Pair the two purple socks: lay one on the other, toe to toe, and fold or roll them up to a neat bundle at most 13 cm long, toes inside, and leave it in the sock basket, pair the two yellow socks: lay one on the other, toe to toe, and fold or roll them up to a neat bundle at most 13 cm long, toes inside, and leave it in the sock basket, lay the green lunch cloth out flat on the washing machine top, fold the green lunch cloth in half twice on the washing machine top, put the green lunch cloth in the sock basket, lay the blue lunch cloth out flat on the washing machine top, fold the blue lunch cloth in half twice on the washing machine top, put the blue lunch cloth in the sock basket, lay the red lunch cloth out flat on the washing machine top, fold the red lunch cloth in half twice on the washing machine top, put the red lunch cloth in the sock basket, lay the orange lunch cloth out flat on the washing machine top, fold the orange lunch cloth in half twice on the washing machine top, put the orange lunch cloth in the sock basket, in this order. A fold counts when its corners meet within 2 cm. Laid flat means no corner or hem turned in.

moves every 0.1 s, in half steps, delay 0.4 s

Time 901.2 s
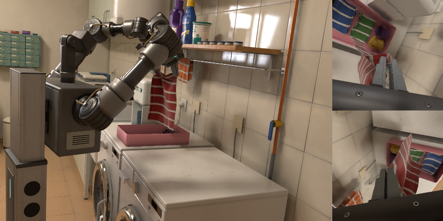C511 R516530657527585546430550449002e500492568 L491530691527585546570450551008e412483668

B500500498
B500500489
B500500472
R502500496 L502500496 B500500454
B500500441
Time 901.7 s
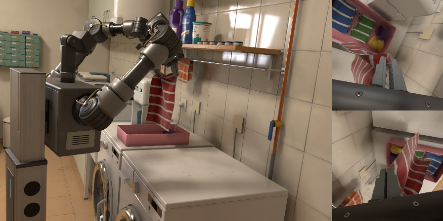C511 R516530657527585546430550449002e500492568 L491530692527585546570450551008e412483668

R504500492 L504498492 B500500436
B500500438
B500500448
R496498504 B500500462
B500500480
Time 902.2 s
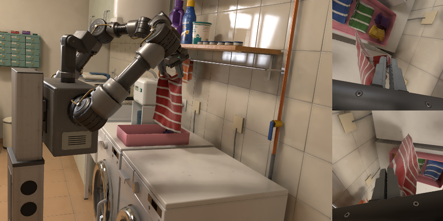C511 R525530638533585541424550459002e495492550 L505530676533585541576450541008e425483662

R498500506 L498500506
hold
hold
hold
hold
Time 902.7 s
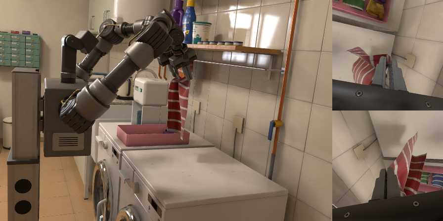C511 R530530618539585537419550471002e489492537 L516530658539585537581450530008e434483657

hold
hold
hold
hold
hold
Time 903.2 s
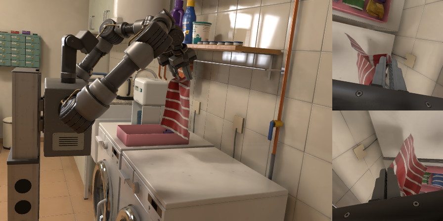C511 R530530618539585536419550470002e489492538 L516530658539585536581450530008e433483658

hold
hold
hold
hold
hold
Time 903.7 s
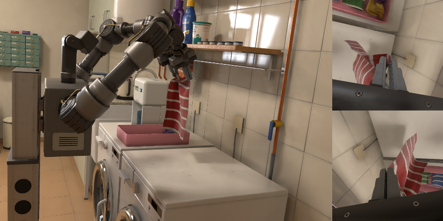C511 R530530618539585536419550470002e489492538 L516530658539585536581450530008e433483658

hold
hold
hold
hold
hold
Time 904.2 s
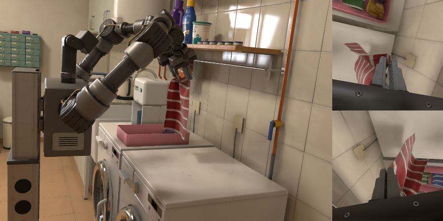C511 R530530618539585536419550470002e489492538 L516530658539585536581450530008e433483658

hold
hold
hold
hold
hold
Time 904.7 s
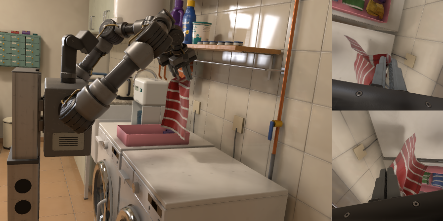C511 R530530618539585536419550470002e489492538 L516530658539585536581450530008e433483658

hold
hold
hold
hold
hold
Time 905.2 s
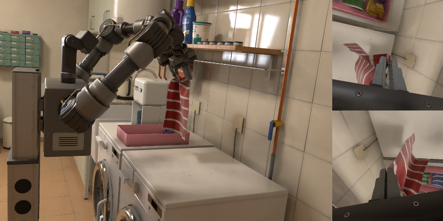C511 R530530618539585536419550470002e489492538 L516530658539585536581450530008e433483658

hold
hold
hold
hold
hold
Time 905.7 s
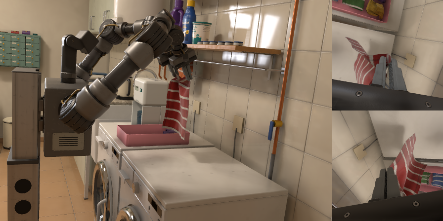C511 R530530618539585536419550470002e489492538 L516530658539585536581450530008e433483658

hold
hold
hold
hold
hold
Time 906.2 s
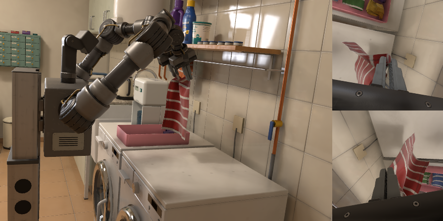C511 R530530618539585536419550470002e489492538 L516530658539585536581450530008e433483658

hold
hold
hold
R504502502 L504502502
R508504502500500498500e496496500 L508504504500500498500e498500498
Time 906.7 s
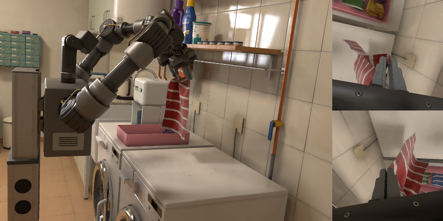C511 R530530618539585536419550470002e489492538 L516530658539585536581450530008e433483658

R516508506e496496500 L516508506500500496500
R522510506500500496500e498498502 L522510508e502502502
R530514510502502494500e500500504 L530516510500502494500e506504502
R538520510502502492500e500500504 L536520512502502492500
R542520512502502492500e506506508 L540522514502502492500
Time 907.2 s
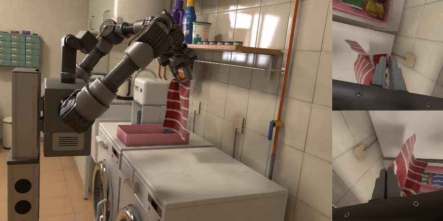C511 R531531619540584536419551470002e489492538 L517530659539584537581450530008e434483657

R546520512500502492500e512512512 L544522516500502492500
R548524514500502492500e518518516 L548524516500502490500
R552526516500502490500e520520514 L550524518500502490500
R552526516502500490500e520520514 L550526518500502490500
R550526514502502490500 L550524516502502490500
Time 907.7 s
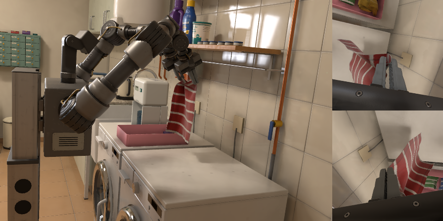C511 R540535621544582536422555472002e490493540 L525535662544582537579445528008e437486659

R548524512502502492500 L548524514502502490500
R548522512502502492500 L546522516502502490500
R544520512502502492500 L542520516500502492500
R538520514500502492500 L538520514500502492500
R532516512500500492500 L532516510
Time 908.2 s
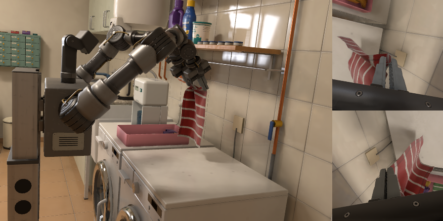C511 R553541625551578536426561473002e495498544 L538541666551578536575439527008e445492662

R528514508500500494500 L526512510502500494500e522522510
R520508504 L520510506
R512504502502500498500 L512506504500500496500
R504502502 L506502502
R500500500500502498500
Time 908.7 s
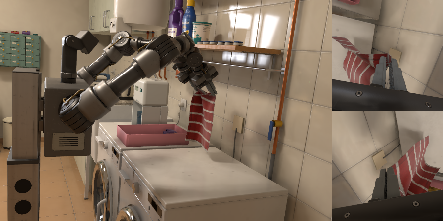C511 R563547628556575536429566474002e498502548 L548546669556575536571435526008e451498664

hold
hold
hold
hold
hold
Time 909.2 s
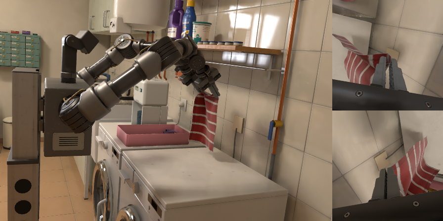C511 R565548628557574536430567475002e499503549 L550547670557574536570433526008e452499665

hold
L500500498
hold
hold
hold
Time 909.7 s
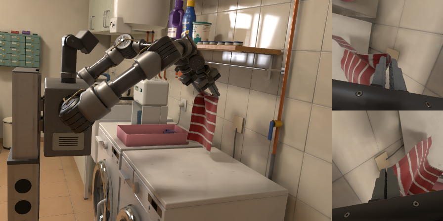C511 R565548628558574536430567475002e499503549 L550547670557574536570433526008e452499665

hold
hold
hold
hold
hold
